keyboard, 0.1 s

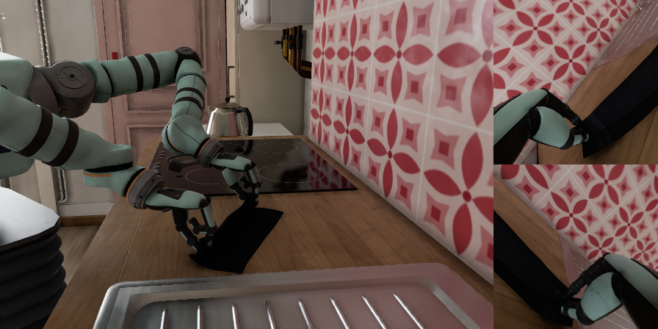R -62 292 589, 40 91 -12, 87 -42 -27, 1, tips 10 23 104, 16 36 102, 5 37 56. L 9 293 794, 38 91 -15, -85 41 32, 0, tips 13 -33 105, 15 -47 106, 5 -37 56. Camera 323, 0 27 96, 100 0 0

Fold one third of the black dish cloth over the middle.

R> a2 f1 z21 thumb 1 -1 -1 index -1 7 -2 middle 0 1 2 L> a1 f2 j1 z23 thumb 1 2 -1 index 1 -2 -1
